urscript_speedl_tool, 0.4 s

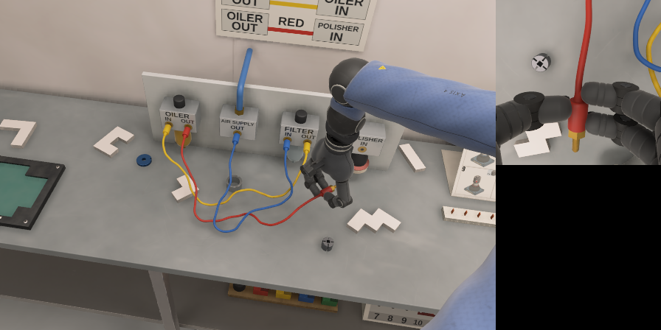R 217 855 666, -1 100 1, -54 -1 84, 8, tips 0 -17 157, 15 11 160, -15 16 160. Base. Camera 1883, 3 75 66, 100 -3 0

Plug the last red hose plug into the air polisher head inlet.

speedl(in_tool([-0.123, -0.044, -0.047, 0.01, 0.02, -0.71]), a=5)
rq_move(255)
set_thumb([0.000, 0.000, 0.000])
set_index([0.000, 0.000, 0.000])
set_middle([0.000, 0.000, 0.000])
set_base([0.000, 0.000, 0.000])
